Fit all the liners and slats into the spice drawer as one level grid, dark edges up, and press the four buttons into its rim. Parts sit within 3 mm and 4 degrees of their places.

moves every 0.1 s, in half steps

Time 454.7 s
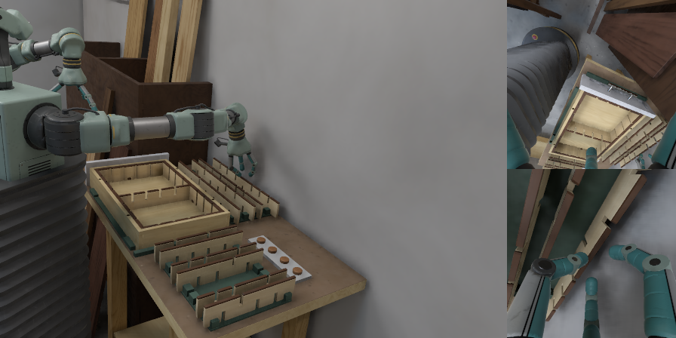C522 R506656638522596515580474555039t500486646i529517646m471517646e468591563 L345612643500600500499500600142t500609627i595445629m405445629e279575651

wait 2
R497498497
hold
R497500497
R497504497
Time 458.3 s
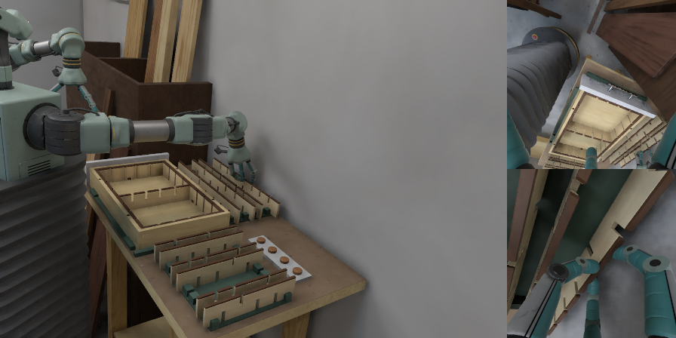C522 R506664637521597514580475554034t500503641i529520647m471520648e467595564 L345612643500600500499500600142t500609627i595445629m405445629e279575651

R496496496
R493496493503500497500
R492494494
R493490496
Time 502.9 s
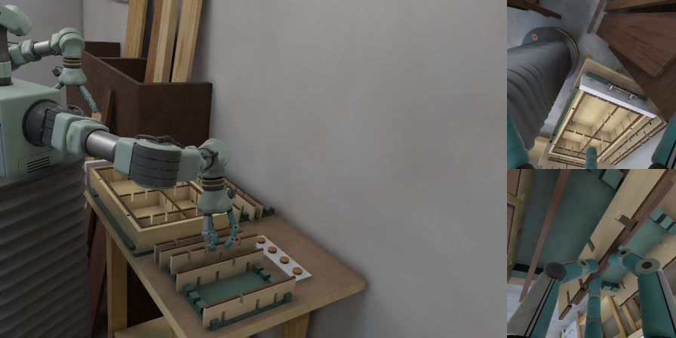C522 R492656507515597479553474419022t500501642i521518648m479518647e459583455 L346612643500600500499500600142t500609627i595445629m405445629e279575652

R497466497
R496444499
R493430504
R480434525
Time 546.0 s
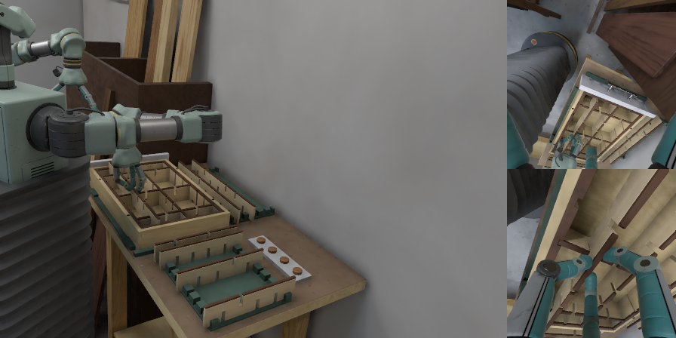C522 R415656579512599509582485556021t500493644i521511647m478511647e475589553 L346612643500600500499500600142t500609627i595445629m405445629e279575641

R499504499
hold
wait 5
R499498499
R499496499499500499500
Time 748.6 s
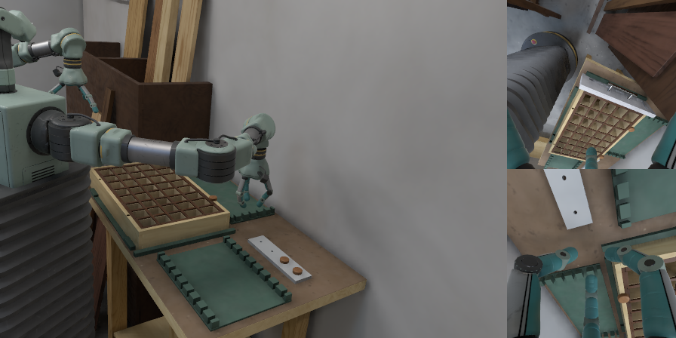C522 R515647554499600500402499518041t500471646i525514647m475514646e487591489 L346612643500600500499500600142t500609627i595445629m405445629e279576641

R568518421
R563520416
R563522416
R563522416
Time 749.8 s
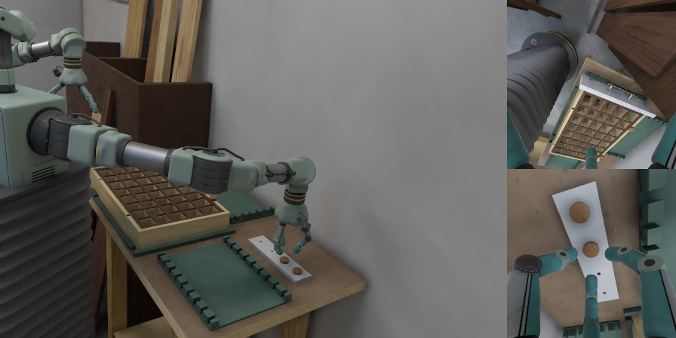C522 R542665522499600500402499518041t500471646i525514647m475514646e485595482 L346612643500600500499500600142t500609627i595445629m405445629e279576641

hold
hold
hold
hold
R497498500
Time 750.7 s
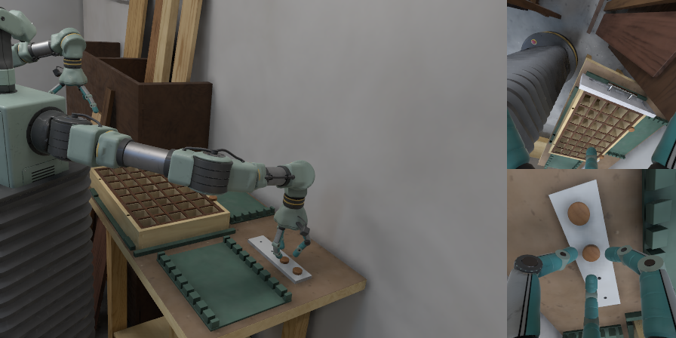C522 R542667523500600500402500518041t500471646i525514647m475514646e485596482 L346612643500600500499500600142t500609627i595445629m405445629e279576641

R499510499
R499512499
R500510497
R500510497
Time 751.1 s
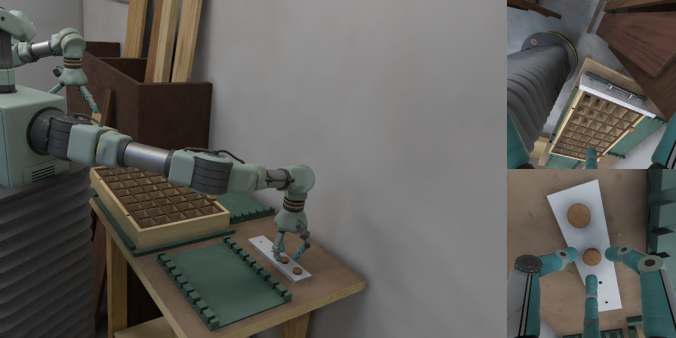C522 R542670522500600500402500518041t500471646i525514647m475514646e485596483 L346612643500600500499500600142t500609627i595445629m405445629e279576641

R499508496
R497510497
R497508497
R497506500
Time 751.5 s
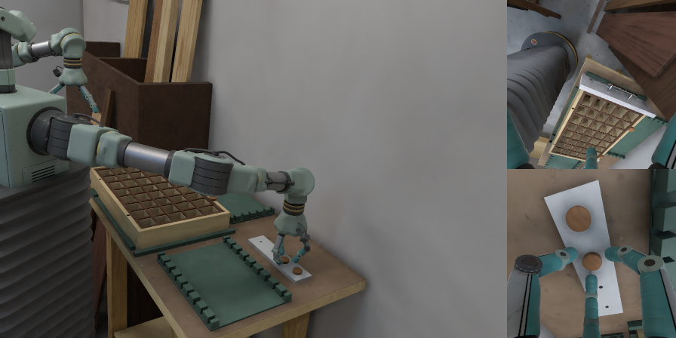C522 R542672522500600500402500518041t500471646i525514647m475514646e485597483 L346612643500600500499500600142t500609627i595445629m405445629e279576641

R497502500
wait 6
R496496499
hold
R494494500
hold
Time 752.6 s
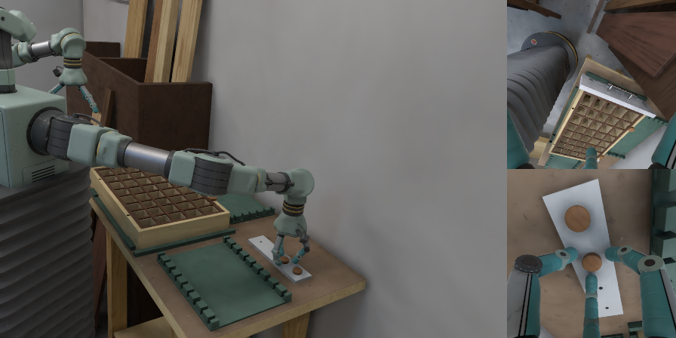C522 R542673522500600500402500518041t500471646i525514647m475514646e485597483 L346612643500600500499500600142t500609627i595445629m405445629e279576641

hold
hold
Rt500504500i496498500m503498500
Rt500505500m504498500
Ri496497500m504498500
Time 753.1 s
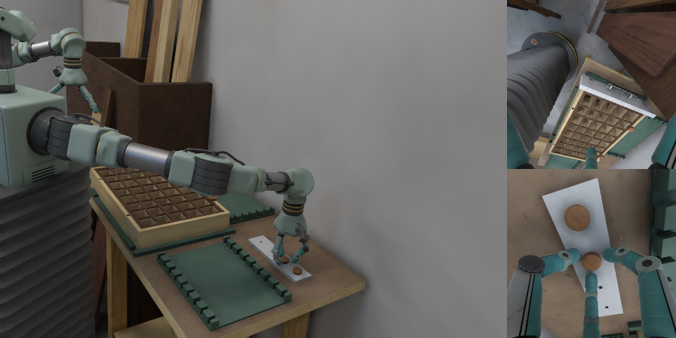C522 R542672522500600500402500518035t500475646i522513647m478513646e485597483 L346612643500600500499500600142t500609627i595445629m405445629e279576641

Rt500505500i496497500m504498500
Rt500505500i496497500m504498500
Ri496498500m504498500
Rt500505500i495498500m504498500
Rt500501500i499500500m501499500
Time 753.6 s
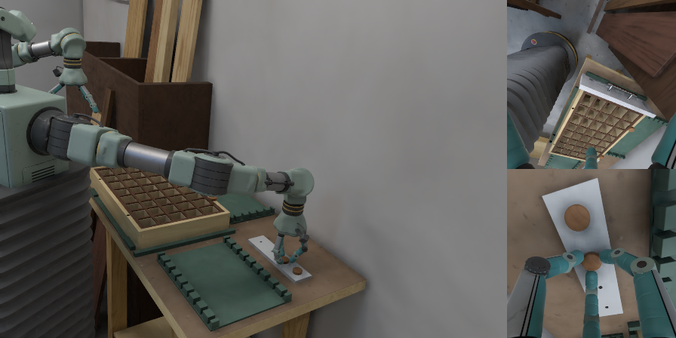C522 R542672522500600500402500518025t500480647i518510647m481511647e485597483 L346612643500600500499500600142t500609627i595445629m405445629e279576641

Rt500506497i491495496m509495496
Rt500513493i483490490m517490490
Rt500517491i478487486m522487487
Rt500516492i479488487
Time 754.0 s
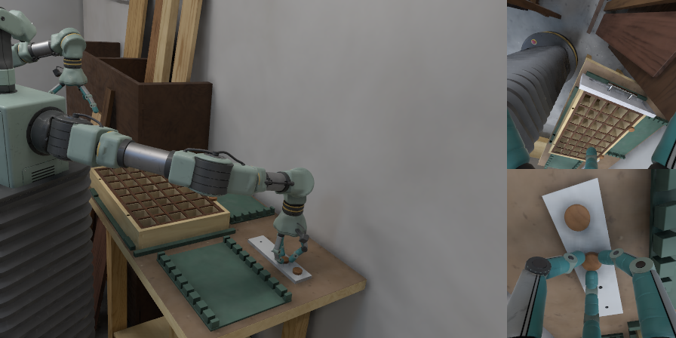C522 R542672522500600500402500518022t500482646i516509646m483510646e485597483 L346612643500600500499500600142t500609627i595445629m405445629e279576641

Ri480489488m520488488
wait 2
R496494499
hold
R496490499
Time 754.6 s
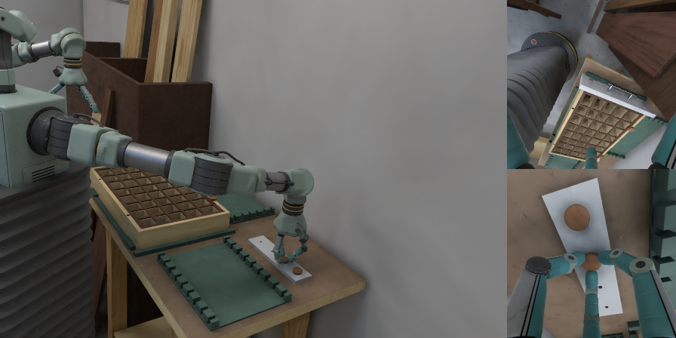C522 R542672522500600500402500518022t500482646i516509646m483510646e485597483 L346612643500600500499500600142t500609627i595445629m405445629e279576641

R496488499
R497484497
R497482497
R499482499
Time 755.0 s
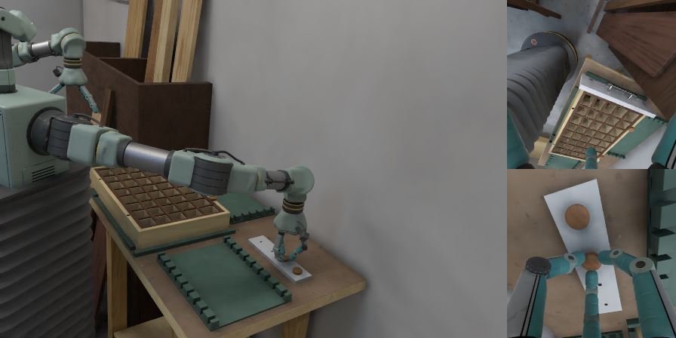C522 R542671522500600500402500518022t500482646i516509646m483510646e485597482 L346612643500600500499500600142t500609627i595445629m405445629e279576641

R497480500
R497482500
R497484500
R497488500
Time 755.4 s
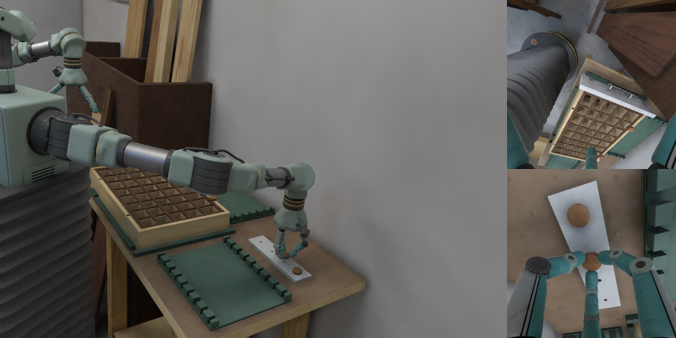C522 R542668522500600500402500518022t500482646i516509646m483510646e485596482 L346612643500600500499500600142t500609627i595445629m405445629e279576641

hold
hold
R496494499
hold
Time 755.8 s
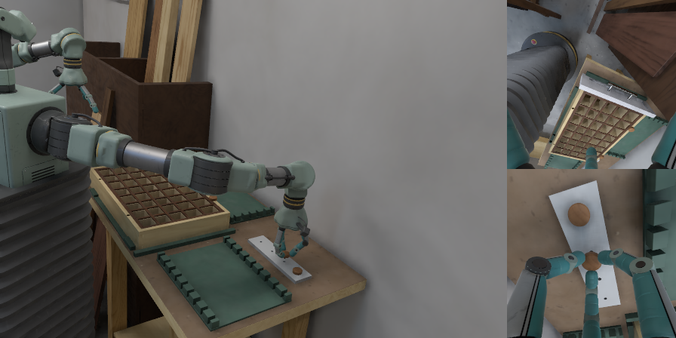C522 R542667522500600500402500518022t500482646i516509646m483510646e485596482 L346612643500600500499500600142t500609627i595445629m405445629e279576641

hold
hold
R497484500500502500500e501508504
R496468501
R494444503
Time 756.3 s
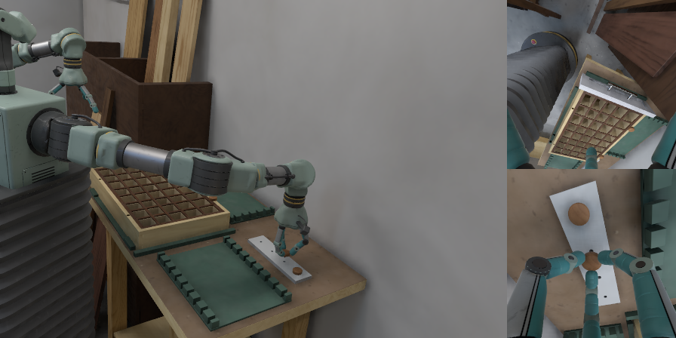C522 R542666522500600500402500519022t500482646i516509646m483510646e485596482 L346612643500600500499500600142t500609627i595445629m405445629e279577641

R489426509
R470420527
R446426548500498500500m520487488
R429440565500496500500
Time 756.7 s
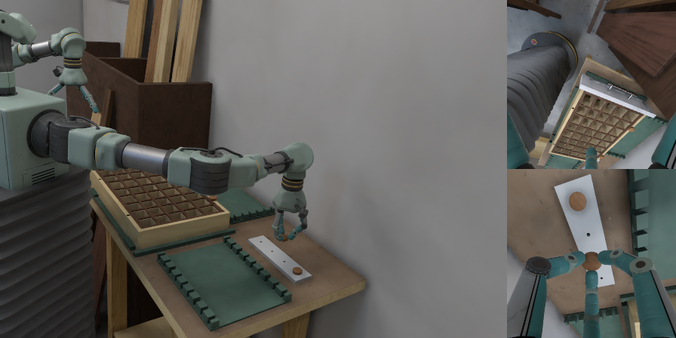C522 R538654526500600500402500519022t500482646i516509646m483510646e484594480 L346612643500600500499500600142t500609627i595445629m405445629e279576641

R422452572
R420464575500496500500
R417466578500496500500
R414470578500494500500
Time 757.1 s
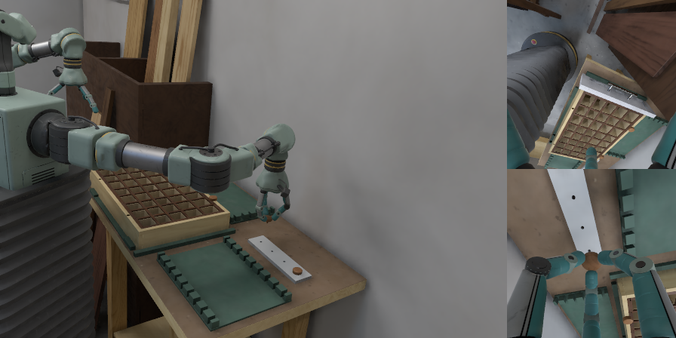C522 R525647539500600500401500517022t500482646i516509646m483510646e485593481 L346612643500600500499500600142t500609627i595445629m405445629e279576641

R412472577
R410480571499494501500
R408484567499494501500
R404492562500492503500
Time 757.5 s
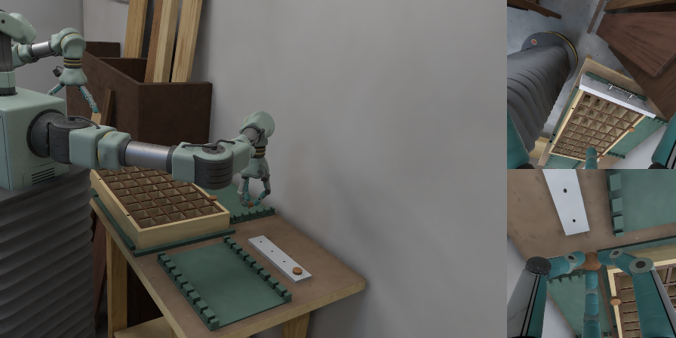C522 R511644552501600499401501513022t500482646i516509646m483510646e486593486 L346612643500600500499500600142t500609627i595445629m405445629e279576641

R400496558501490501500
R397500558501490501500
R394500558500490500500e507500552
R395500562500490500500
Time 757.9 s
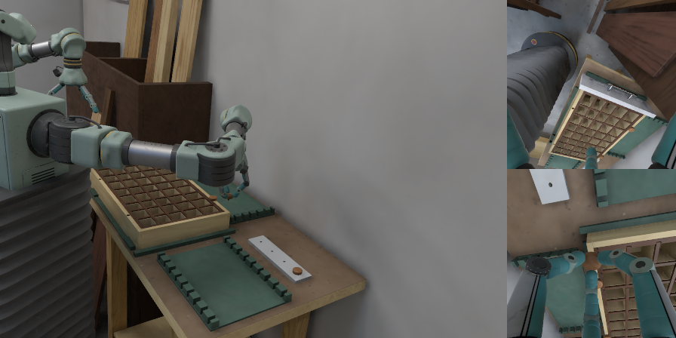C522 R494644562500600500400500508021t500482646i516509646m483510646e487593493 L346612643500600500499500600142t500609627i595445629m405445629e279576641

R397496567500490500500
R398498568501490501500
R398498565501490501500
R401498562501490501500
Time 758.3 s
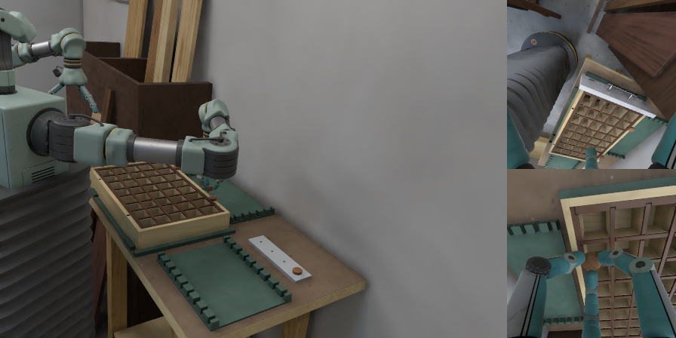C522 R479644573500600500400500503021t500482646i516509646m483510646e488594505 L346612643500600500499500600142t500609627i595445629m405445629e279576641

R403498558500490500500
R404496557500490500500
R401494554500490500500e486498593
R395494551501490501500
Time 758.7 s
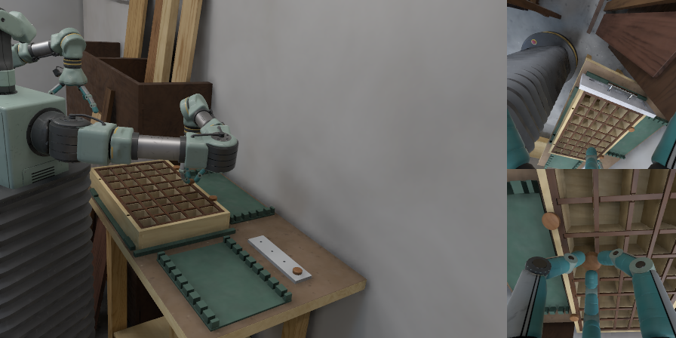C522 R461644584500600500400500496021t500482646i516509646m483510646e487595520 L346612643500600500499500600142t500609627i595445629m405445629e279576641

R391496547501488501500
R387498537500488500500
R387496529500488500500i482489489m520487487
R384496520500488500500
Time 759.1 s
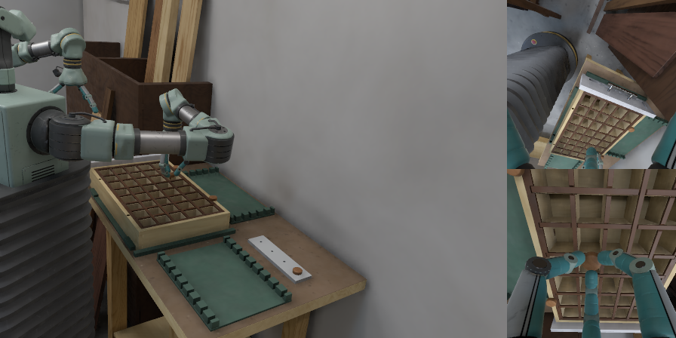C522 R443644592501600500401501489021t500482646i516509646m483510646e483595535 L346612643500600500499500600142t500609627i595445629m405445629e279576641

R384498514501486501500
R383500513500486500500t500508497i489494494m510495495
R381500514500486500500
R523496494500504500500t500495505i505504506m494505507
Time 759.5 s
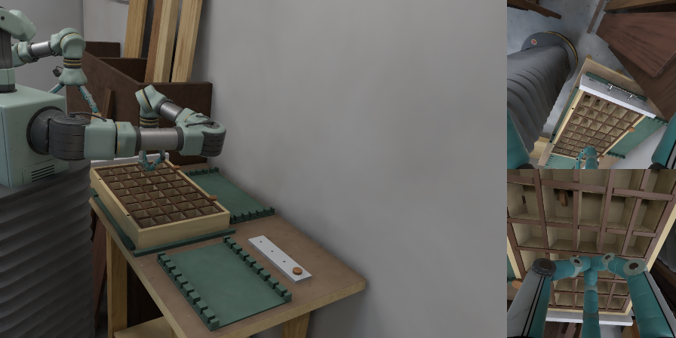C522 R423644595501600500402501482000t500492642i506502641m494502640e476597551 L346612643500600500499500600142t500609627i595445629m405445629e279576641

R562496489t500496505i504503506m495504507
Rt500498503m497503505
Rt500503501i499500502m501500502
Rt500505500i496498500m504498500
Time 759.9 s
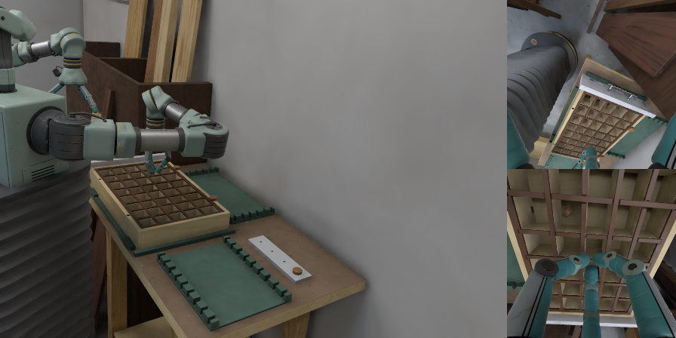C522 R431643593500600500401500485006t500489646i510505647m490506647e479596544 L346612643500600500499500600142t500609627i595445629m405445629e279576641

Rt500505500i495497500m505497500
Rt500505500i495497500m505497500
Ri497498500
R503498497500502497500t500485505i513507504m488507504
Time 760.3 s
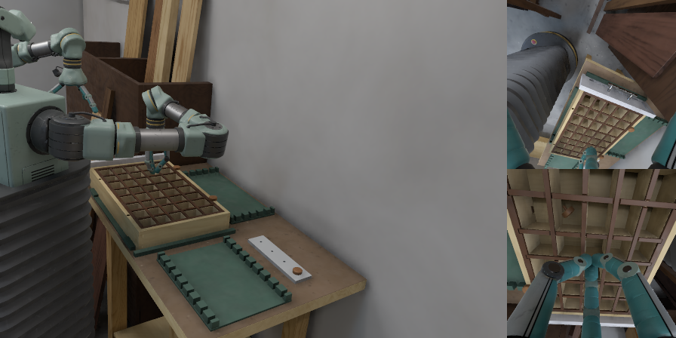C522 R431643594500600500401500485000t500493648i507504648m493504648e479596544 L346612643500600500499500600142t500609627i595445629m405445629e279576641

R507496496500508497500t500445505i548527503m453527503
R513494496500514494500t500423495i566538495m434538495
R516492496500522492500t500431486i561536487m439536487
R518490496500528489500t500464487i539523485m461523485
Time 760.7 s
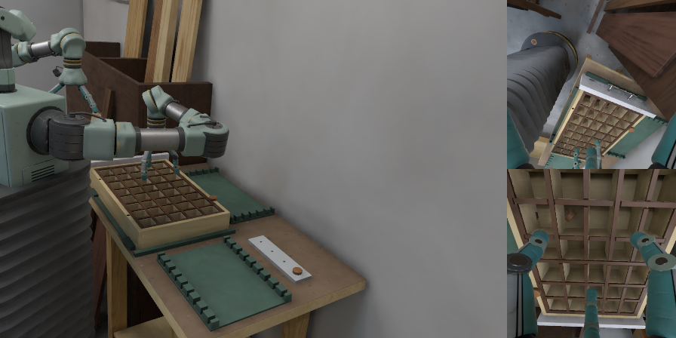C522 R433643593503600500400503492135t500421647i564537649m436537648e479595544 L346612643500600500499500600142t500609627i595445629m405445629e279576641

R521490496500532486500t500486493
R524490496500534486500t500494496
R525492494500534486500
R527492493501536484500
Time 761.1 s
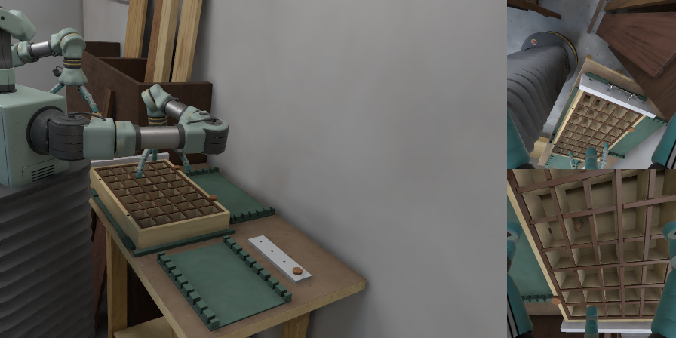C522 R437642593511599498401511511142t500405639i582548639m418548639e479593544 L346612643500600500499500600142t500609627i595445629m405445629e279576641

R527492493503536486500t500498499
R527490493504536484500t500500501
R527492493504534484500t500501500e500476500
R525492494504534484500t500501500e499468501
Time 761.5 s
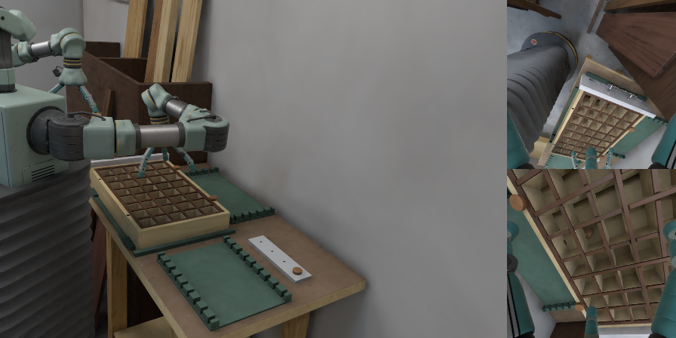C522 R442641592519598497407519532142t500404638i583548639m418548639e479591544 L346612643500600500499500600142t500609627i595445629m405445629e279576641

R525494494504534484500
R525498494507534484500e499476499
R528500494507534484500
R530500493508534483500e499476499
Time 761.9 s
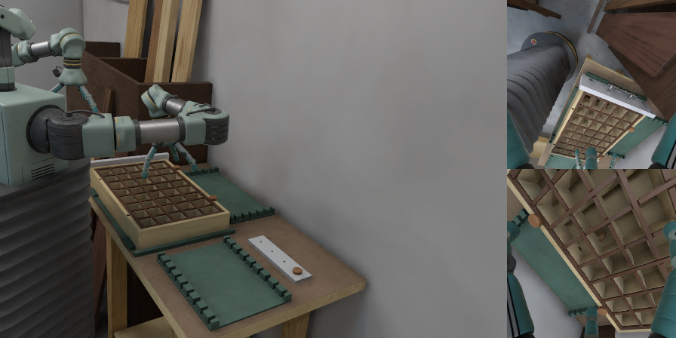C522 R447641591527596495418526550142t500405638i583548639m418548639e479586543 L346612643500600500499500600142t500609627i595445629m405445629e279576641

R530498493508534483500
R527498493508532483500e497474503
R524502493510532484500
R524502496510532484500e496484504
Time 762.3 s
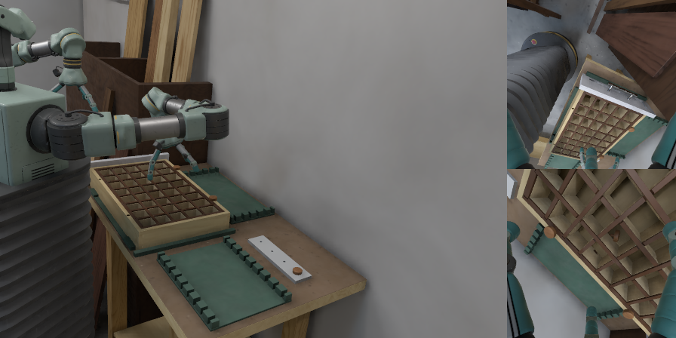C522 R452641590535593494432530567142t500405638i583548639m418548639e479582543 L346612643500600500499500600142t500609627i595445629m405445629e279576641

R525502494511534483500
R527504493511532483500
R525504491511532483500
R525504491514530483500
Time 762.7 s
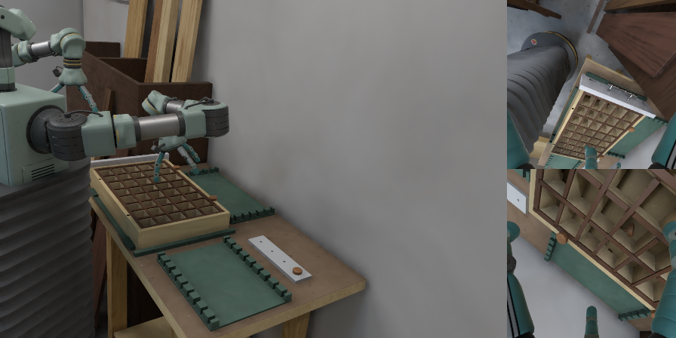C522 R457642590543590492449531580142t500405638i583548639m418548639e479581543 L346612643500600500499500600142t500609627i595445629m405445629e279576641

R525502491514532483500e497490503
R525502494514528483500
R523500497511526486500
R517500497511520489500
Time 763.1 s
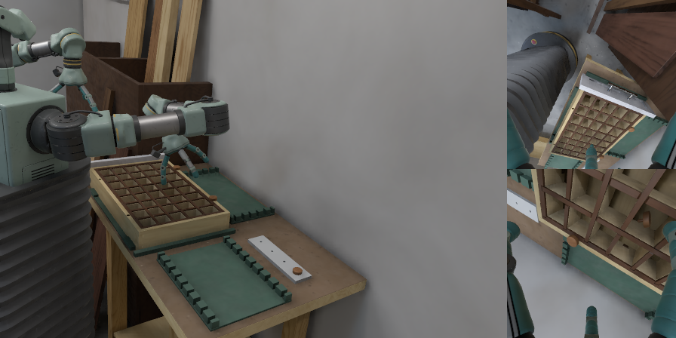C522 R461642589549587491465529589142t500405638i583548639m418548639e479579543 L346612643500600500499500600142t500609627i595445629m405445629e279576641

R511498497508514491500
R507498496506508494500
R503498497
hold
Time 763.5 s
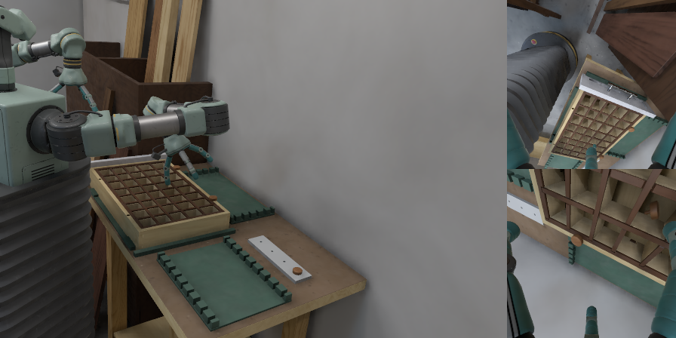C522 R463642588553585491474526593142t500405638i583548639m418548639e479580543 L346612643500600500499500600142t500609627i595445629m405445629e279576641

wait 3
R500498497
hold
hold
R500500497
hold
R500502497
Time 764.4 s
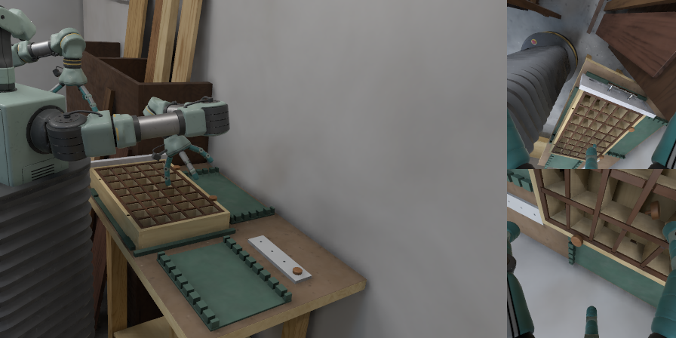C522 R463643588553584491474526593142t500405638i583548639m418548639e479580543 L346612643500600500499500600142t500609627i595445629m405445629e279576641

R500504497500500503500
R500506497
R500508497
R500510497
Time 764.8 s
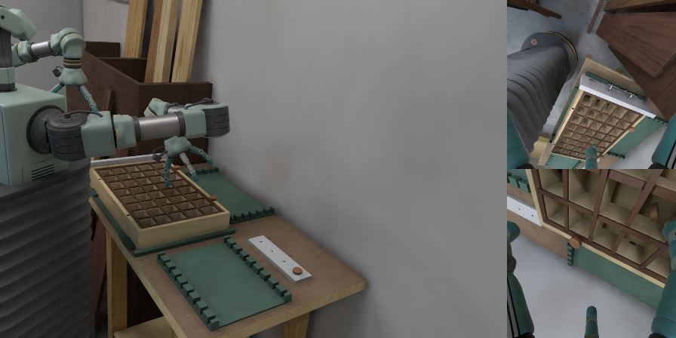C522 R463644588552585491474526593142t500405638i583548639m418548639e479581543 L346612643500600500499500600142t500609627i595445629m405445629e279576641

R500510497500500503500
R500510497
R500510497501500504500
R500510497
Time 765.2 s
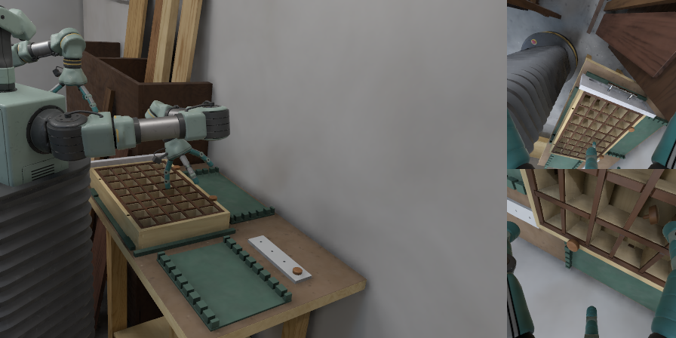C522 R464647588550586491473526593142t500405638i583548639m418548639e480583542 L346612643500600500499500600142t500609627i595445629m405445629e279576641

R500510497
R499510496501500501500
R500510494500500503500
R500512494
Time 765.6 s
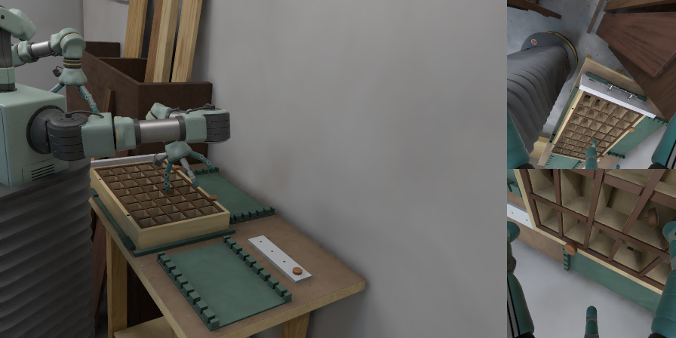C522 R464649588549587491473525593142t500405638i583548639m418548639e480585541 L346612643500600500499500600142t500609627i595445629m405445629e279576641

R500512497
R500512500
R500510500
R499512499
